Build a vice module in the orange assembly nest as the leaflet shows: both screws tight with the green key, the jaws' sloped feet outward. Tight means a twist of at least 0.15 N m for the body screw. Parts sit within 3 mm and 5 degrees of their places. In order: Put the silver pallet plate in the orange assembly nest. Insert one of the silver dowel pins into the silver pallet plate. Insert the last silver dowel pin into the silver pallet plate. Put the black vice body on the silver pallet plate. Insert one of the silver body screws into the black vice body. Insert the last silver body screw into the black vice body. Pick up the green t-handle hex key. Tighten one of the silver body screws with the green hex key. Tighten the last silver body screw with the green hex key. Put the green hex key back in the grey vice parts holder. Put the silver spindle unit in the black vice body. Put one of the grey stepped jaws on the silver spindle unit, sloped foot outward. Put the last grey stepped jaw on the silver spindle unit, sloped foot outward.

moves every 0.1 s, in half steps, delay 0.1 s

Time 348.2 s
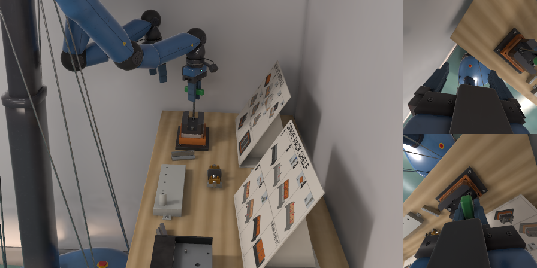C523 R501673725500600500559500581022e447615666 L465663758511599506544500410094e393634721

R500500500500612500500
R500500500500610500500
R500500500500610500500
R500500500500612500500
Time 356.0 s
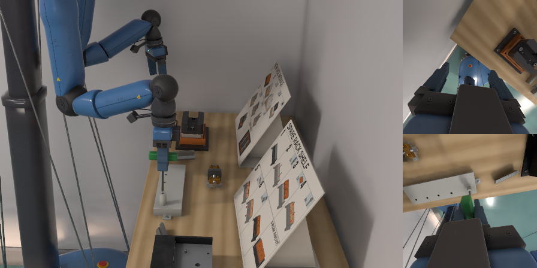C523 R481673585500600500498500400022e412636620 L465663758511599506544500410094e393634721

R500510500
R500510500
R500510500
R500512500
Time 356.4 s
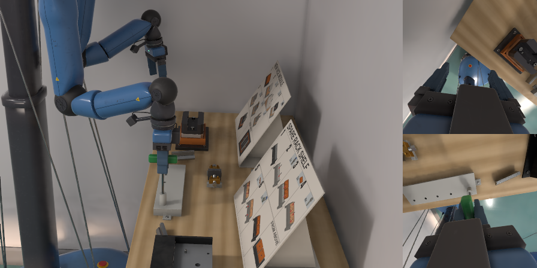C523 R481675585500600500498500400022e411637620 L465663758511599506544500410094e393634721

R500510500
R500510500
R500510500
R500510500
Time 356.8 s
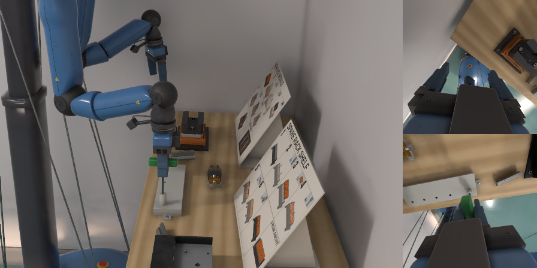C523 R481677585500600500498500400022e411637620 L465663758511599506544500410094e393634721

R498510501
R498510501
R500510500
R500510500
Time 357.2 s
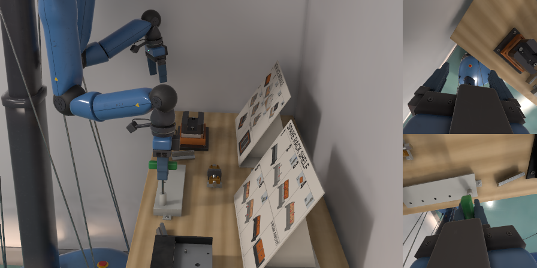C523 R481680585500600500498500400022e411637621 L465663758511599506544500410094e393634721

R500510500
R500510500
R500510500
R500508500
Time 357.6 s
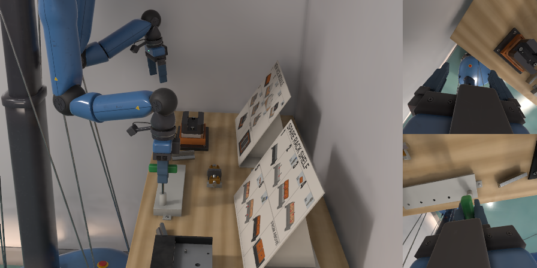C523 R481682585500600500498500400022e410637621 L465663758511599506544500410094e393634721

R498506501
hold
hold
R500502500
hold
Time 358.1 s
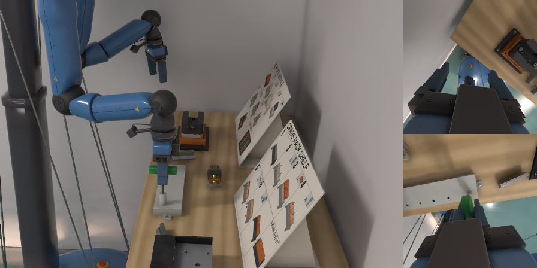C523 R481683585500600500498500400022e410637621 L465663758511599506544500410094e393634721

hold
R500500500
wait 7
R500500500500500500538
hold
hold
hold
hold
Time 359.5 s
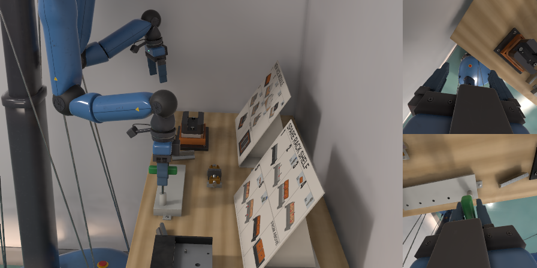C523 R481683585500600500498500400038e410637621 L465663758511599506544500410094e393634721

hold
hold
hold
hold
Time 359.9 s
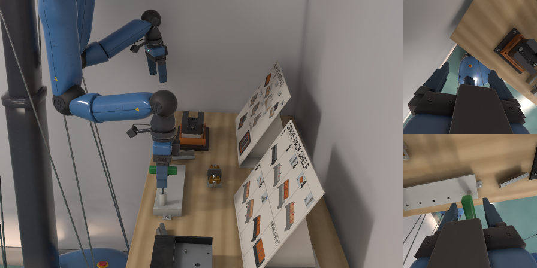C523 R481683585500600500498500400060e410637621 L465663758511599506544500410094e393634721

hold
hold
R514498500500500500506
R536498499
R565500499
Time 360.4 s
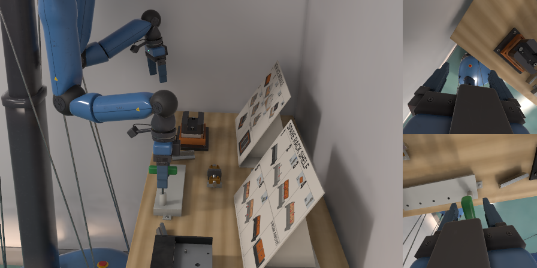C523 R483683585500600500498500400060e413636619 L465663758511599506544500410094e393634721

R589500499500498500500
R600500503500496500500
R599500509500492500500
R583500520499480498500
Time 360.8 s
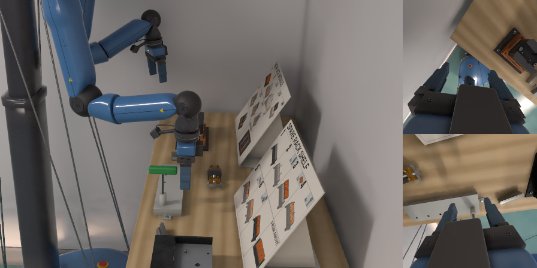C523 R499683585500600499500499400066e426634615 L465663758511599506544500410094e393634721

R562500532500468497500
R536502548502454499500
R519502562500442500500
R509504569499438498500
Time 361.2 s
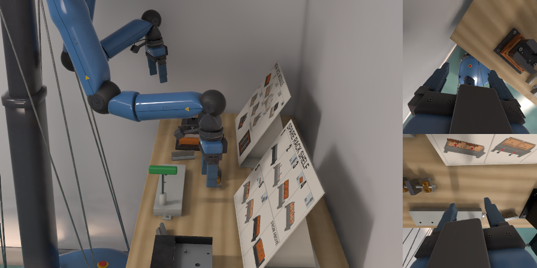C523 R514684592500600500523500403066e437631614 L466663758511599506544500410094e393634721

R508506570502436499500
R508506570502436499500
R508506570500436500500
R507506569500436500500
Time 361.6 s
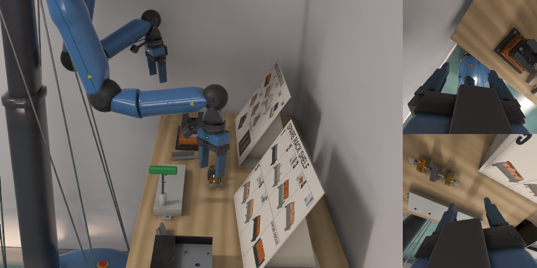C523 R516685607501600500566499425066e437632618 L465663758511599506544500410094e393634721

R508504568500436500500
R508504568500436500500
R507508566503438500500
R505512555503450500500
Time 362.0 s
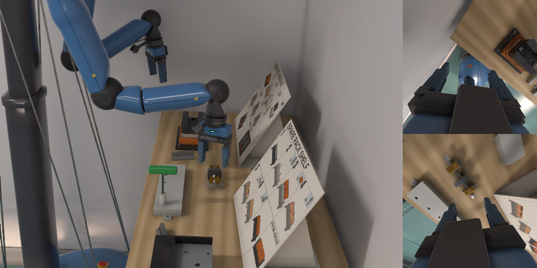C523 R518686623500600499594499465066e438631622 L465663758511599506544500410094e393634721

R504512541500462500500
R502514528500474500500
R501514516502486499500
R500512507500494500500
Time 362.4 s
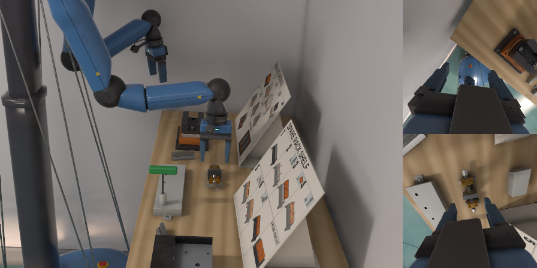C523 R519689632500600500600500496066e439631625 L465663758511599506544500410094e393634721

R500506500500498500500
hold
hold
hold
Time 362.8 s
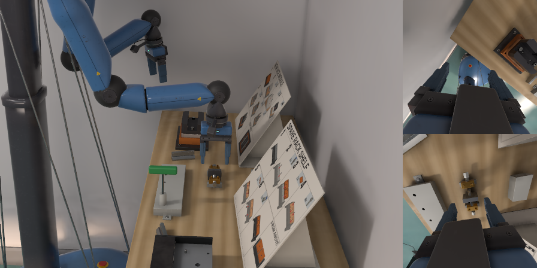C523 R519691633500600500600500499066e439631625 L465663758511599506544500410094e393634721

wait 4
R500510500
R500522500500502500500
R500530500
R503532500
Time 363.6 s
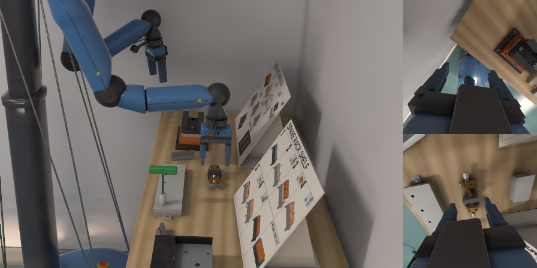C523 R519693633500600500600500498066e439631625 L465663758511599506544500410094e393634721

R503526500
R500516500
R500508500
R499504498
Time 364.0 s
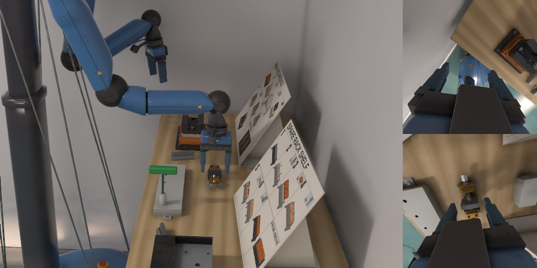C523 R519699633500600500600500498066e440630625 L466663758511599506544500410094e393634721

hold
R498500501
R498500501500500500460
R500500500500500500460
R500500500500500500460
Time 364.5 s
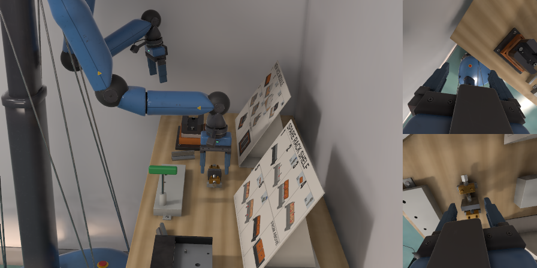C523 R519700633500600500600500498066e440630625 L465663758511599506544500410094e393634721

hold
R500498500500500500460
R500498500500500500460
R500498500500500500490
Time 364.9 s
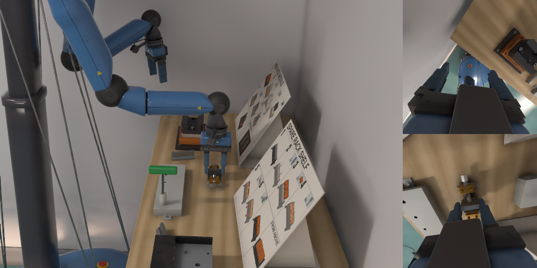C523 R519700633500600500600500498042e440630625 L465663758511599506544500410094e393634721

R500498500500500500490
R500498500500500500490
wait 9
R500482503
R497466510
R493452532
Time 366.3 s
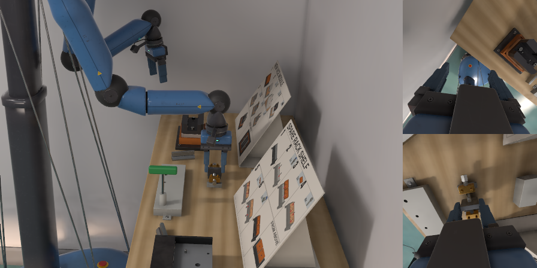C523 R519697633500600500600500498042e440630625 L466663758511599506544500410094e393634721

R486444556
R481448577
R478458591
R477466596
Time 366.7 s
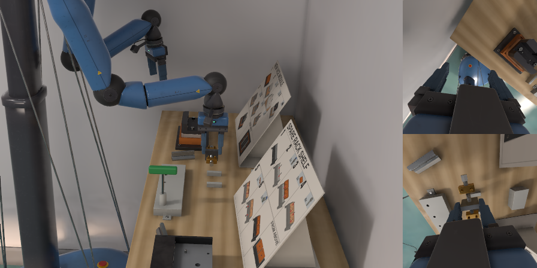C523 R516687647500600500600500498042e438631628 L465663758511599506544500410094e393634721

R478468598
R477470596
R477470596
R477468599
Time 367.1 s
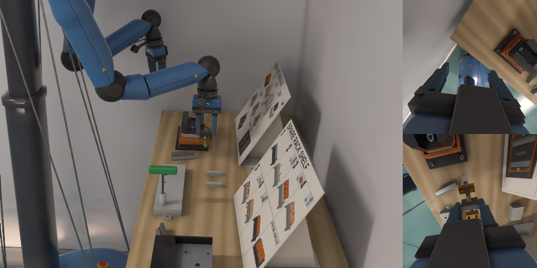C523 R511680668500600500600500498042e438630635 L466663758511599506544500410094e393634721

R477468599
R477468599
R477472596
R478474598
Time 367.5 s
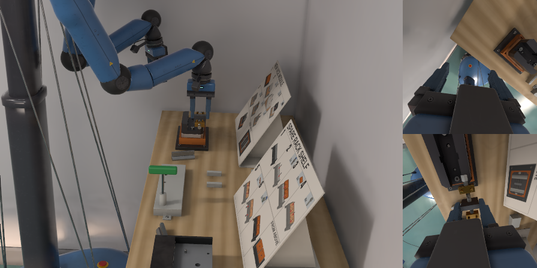C523 R506674690500600500600500498042e441627644 L465663758511599506544500410094e393634721

R477478596500502500500
R478494584
R483510566
R490518538
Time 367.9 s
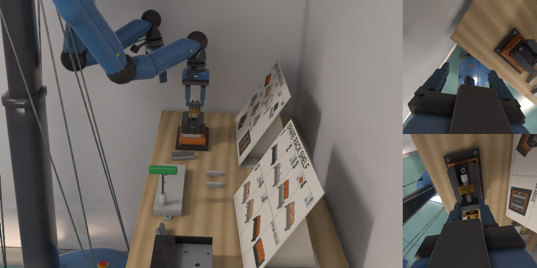C523 R501673711500600499600500497042e444622657 L465663758511599506544500410094e393634721

R497520517
R500514503
hold
R500500497
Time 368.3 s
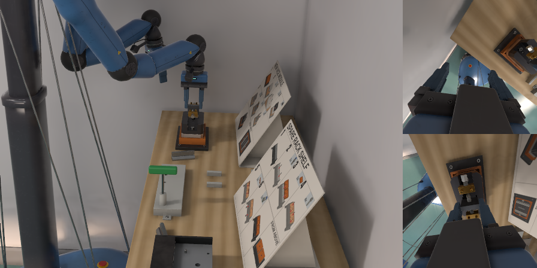C523 R501676714500600500600500497042e444621658 L466663758511599506544500410094e393634721

hold
hold
hold
hold
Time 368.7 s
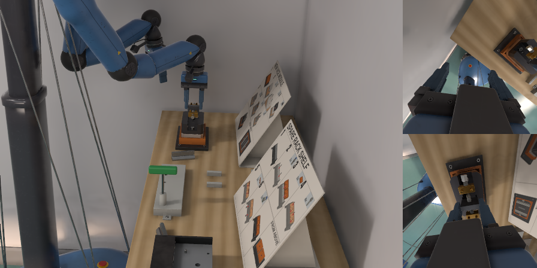C523 R501676713500600500600500497042e444621658 L466663758511599506544500410094e393634721

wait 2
R498500501
R497504500
R499506498
R499506498501498502500
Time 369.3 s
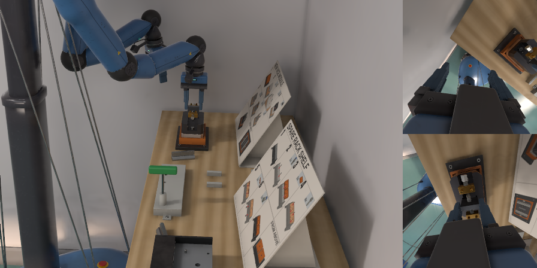C523 R501677713500600500600500497042e444621658 L466663758511599506544500410094e393634721

R499506498
R500508500
R500508500
R500508500
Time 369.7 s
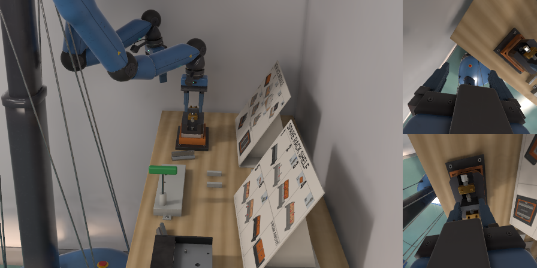C523 R501679713499600500600501497042e444621658 L466663758511599506544500410094e393634721

R499508498
R499508498
R500508500
R500508500
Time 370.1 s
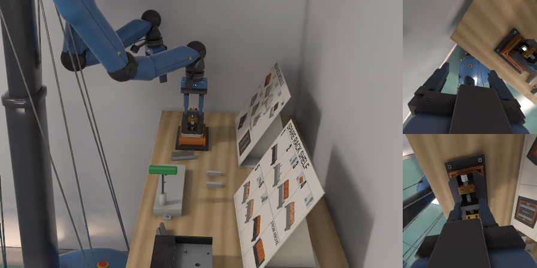C523 R501682713499600500600501497042e444621657 L465663758511599506544500410094e393634721

R500506500
R499506498
R499508498
R499508498
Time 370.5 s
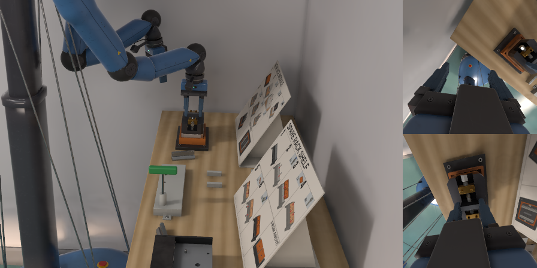C523 R501684713499600500600501497042e444621658 L465663758511599506544500410094e393634721

R500506500
R500504500
hold
hold
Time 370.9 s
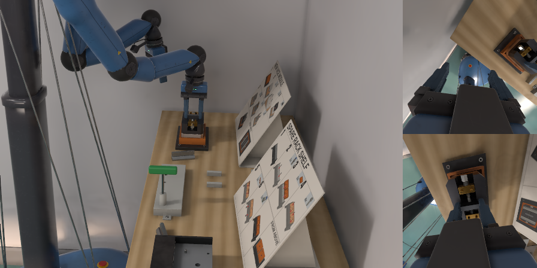C523 R501685713499600500600501497042e444621658 L465663758511599506544500410094e393634721

hold
R499502498500500500518
hold
hold
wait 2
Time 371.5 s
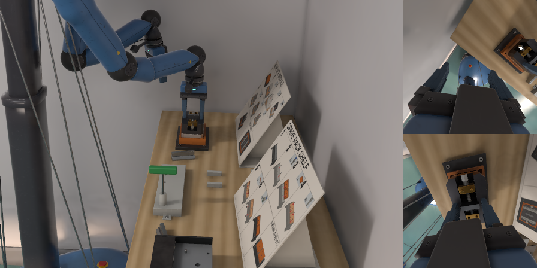C523 R501686713500600500600500497059e444621657 L465663758511599506544500410094e393634721

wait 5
R500502500
hold
hold
R500486500
R499470498501502502476
